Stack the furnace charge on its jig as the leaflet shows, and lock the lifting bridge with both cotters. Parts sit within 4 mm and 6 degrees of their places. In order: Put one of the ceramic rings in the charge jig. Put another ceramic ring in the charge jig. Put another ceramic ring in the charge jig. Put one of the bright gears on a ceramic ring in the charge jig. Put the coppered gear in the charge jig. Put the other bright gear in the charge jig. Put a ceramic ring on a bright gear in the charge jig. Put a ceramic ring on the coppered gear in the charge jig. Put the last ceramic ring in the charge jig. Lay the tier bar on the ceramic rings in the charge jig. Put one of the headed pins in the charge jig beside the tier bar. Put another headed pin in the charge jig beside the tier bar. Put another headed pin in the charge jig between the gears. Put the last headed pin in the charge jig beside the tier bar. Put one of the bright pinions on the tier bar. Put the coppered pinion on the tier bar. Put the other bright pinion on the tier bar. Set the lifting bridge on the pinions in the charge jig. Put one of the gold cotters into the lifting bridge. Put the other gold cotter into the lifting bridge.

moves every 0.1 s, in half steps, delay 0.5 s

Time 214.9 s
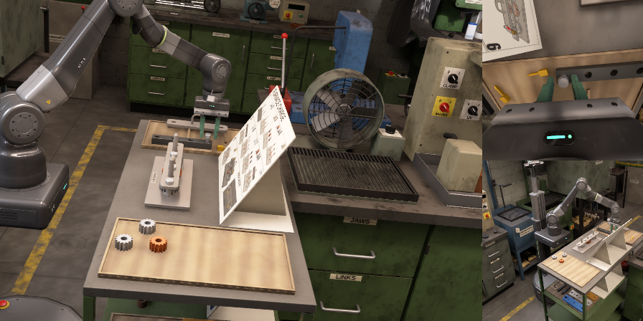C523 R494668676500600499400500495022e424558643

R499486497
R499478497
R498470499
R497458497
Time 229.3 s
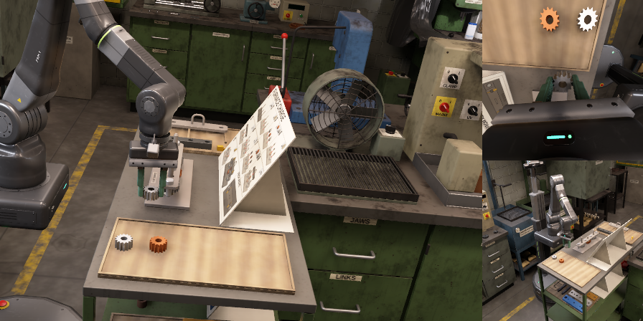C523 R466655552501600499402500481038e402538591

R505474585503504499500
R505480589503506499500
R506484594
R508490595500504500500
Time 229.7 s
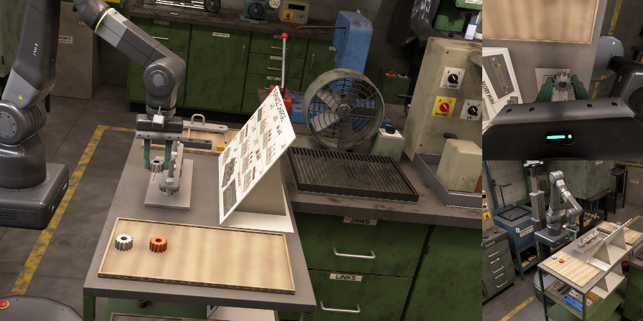C523 R467646569500600499401500485038e394535598

R508496593500506500500
R508498595
R507496596502504501500
R506498588502504501500
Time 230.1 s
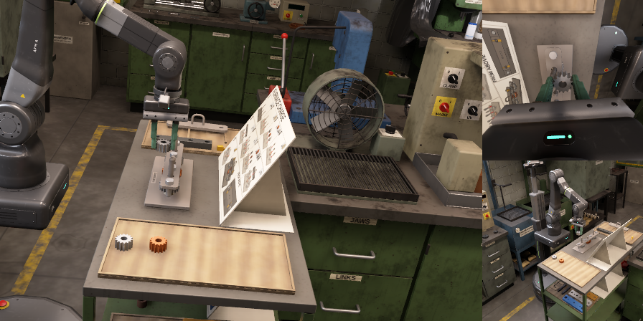C523 R468641588501600500401500488038e389534602

R506502575503504499500
R503506561503504499500
R502510548
R500514530
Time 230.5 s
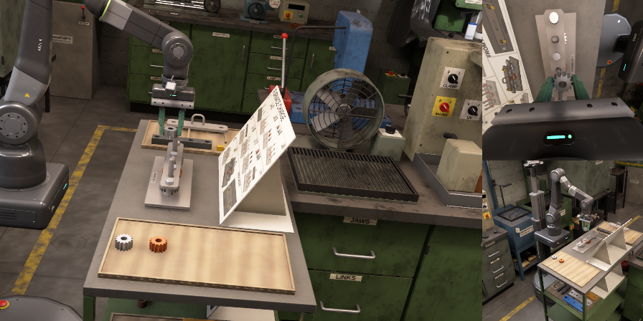C523 R470640609500600499400500491038e390535607

R499516515
R498514506
R499508502
hold
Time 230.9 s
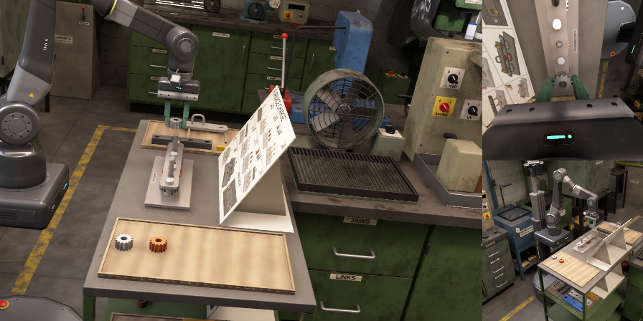C523 R471641625500600500400500495038e393536611

R498500499
hold
hold
hold
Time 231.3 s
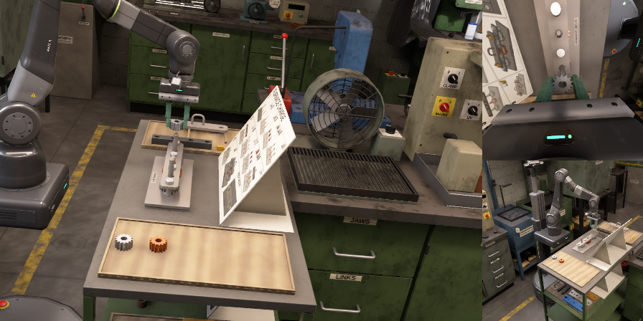C523 R471644628500600500400500495038e394536613

hold
R499498497
R500498496
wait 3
R498500499
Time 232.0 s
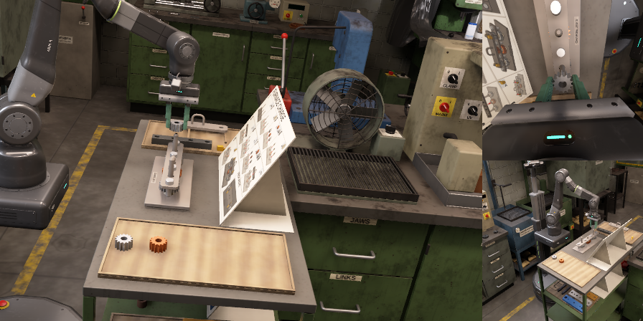C523 R471645628500600500400500495038e394536613

R501502498
R501504498
R499506497
R499508497
R499510497
R499512497
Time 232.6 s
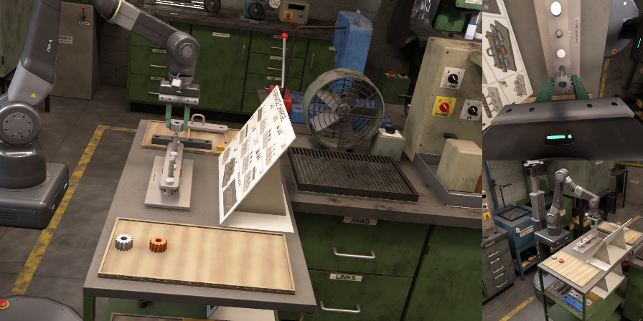C523 R472645628500600500400500495038e395536613

R498514499
R498518499
R500522500
R501528498
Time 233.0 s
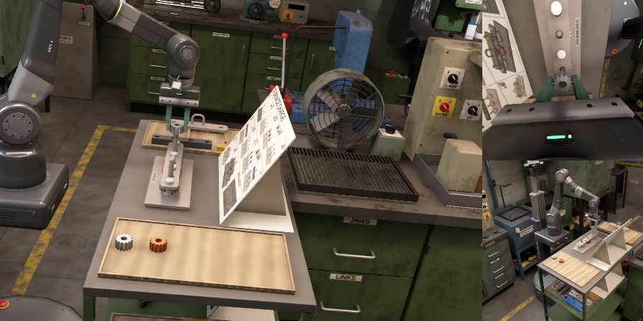C523 R472647628500600500400500495038e396537613

R501532498
R501532498
R503530499
R501524498
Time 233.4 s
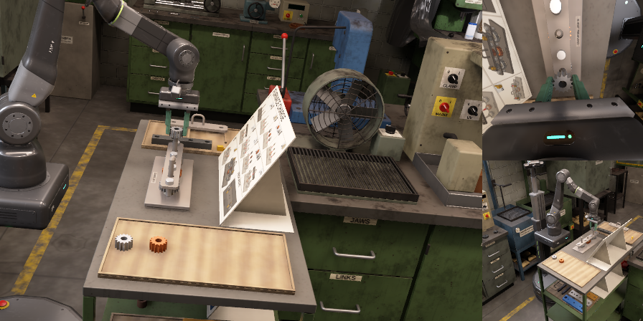C523 R472651628500600500400500495038e398537614

R501518498
R498510499
R498504499
hold
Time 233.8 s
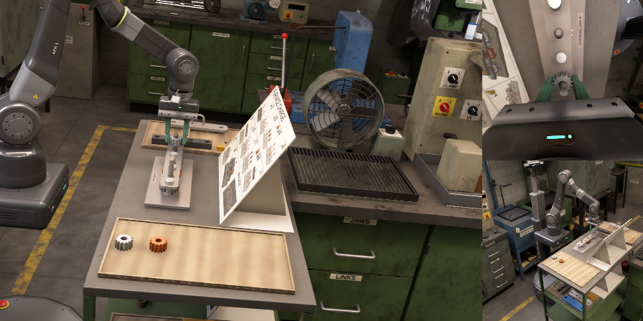C523 R472658628500600500400500495038e403539616

hold
R498502499500502500518
hold
R498502499500500500500
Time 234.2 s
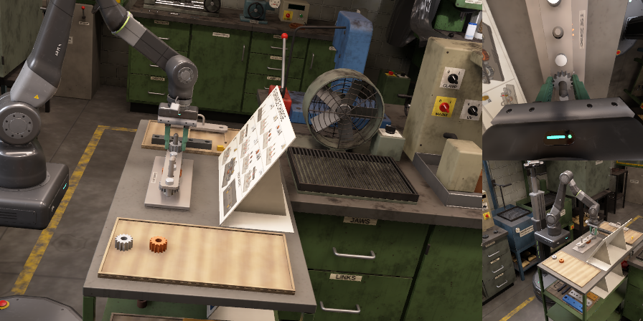C523 R472661628500600500400500495038e404540617

hold
hold
hold
R501496498
R501490498
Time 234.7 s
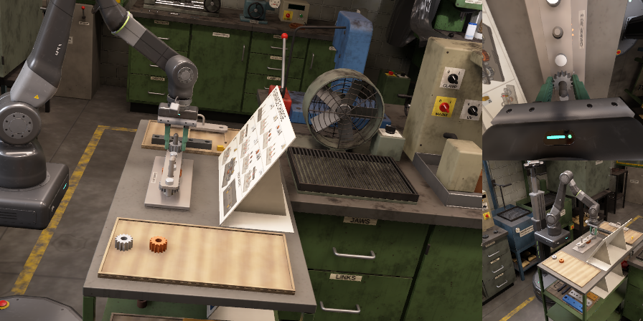C523 R472661628500600500400500495043e404540617

R501478498
R498468499
R497458497
R498448493
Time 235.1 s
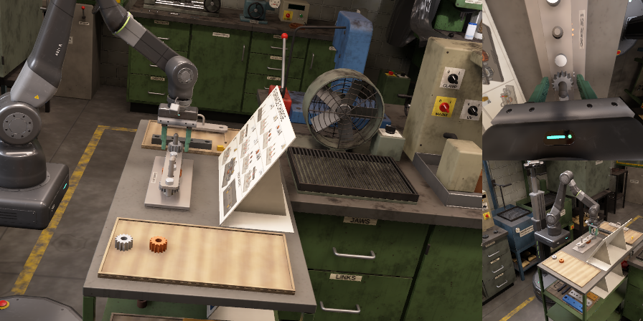C523 R472661628500600500400500495056e404540617

R500446489
R498454489
R495466490
R495476492
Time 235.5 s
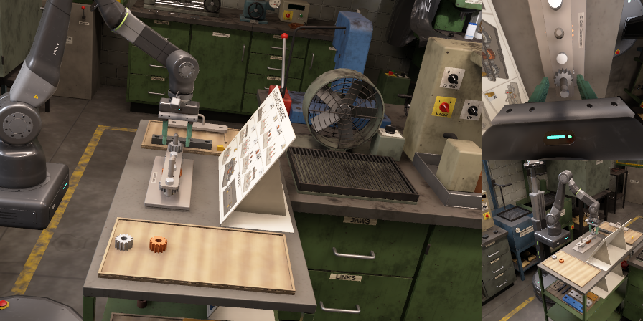C523 R472655628500600500400500495056e401538615

R494486493
hold
hold
hold
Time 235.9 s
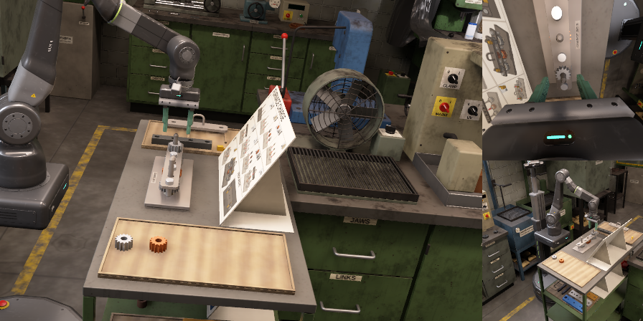C523 R472645625501600500400501495056e395536612

R499500491
R497500480500498500500
R499498461500496500500
R500494447500494500500
R501496428500494500500
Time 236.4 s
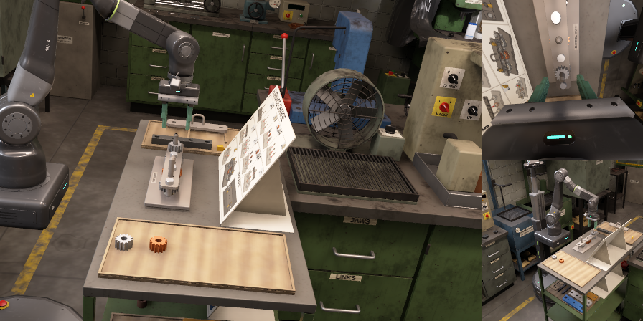C523 R471643625500600500400500495056e394536611

R502498413500492500500
R502498407500492500500
R503494405498492499500
R502494403498492499500
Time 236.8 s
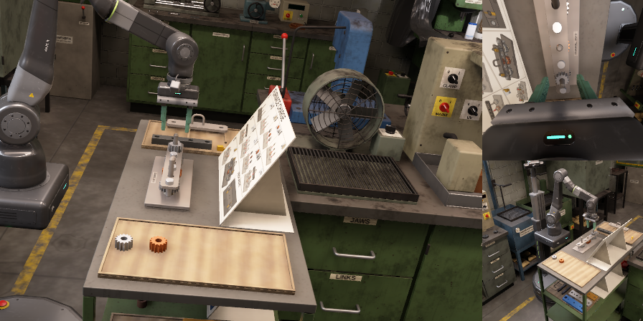C523 R471643617500600500400500492056e393536609

R502498403498492499500
R504502403500492500500
R504506403500492500500
R503512405
